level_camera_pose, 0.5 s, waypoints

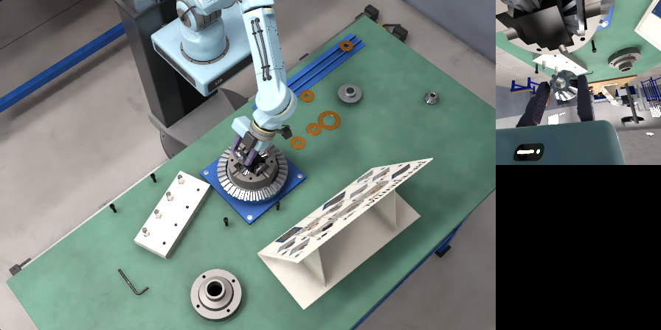R -51 1287 745, -40 85 -36, 66 -1 -75, 45. Base. Camera 1453, -3 87 49, 100 4 0
R487822436460585464566499425045 B500500500

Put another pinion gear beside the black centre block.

R486829436456581461566500425035
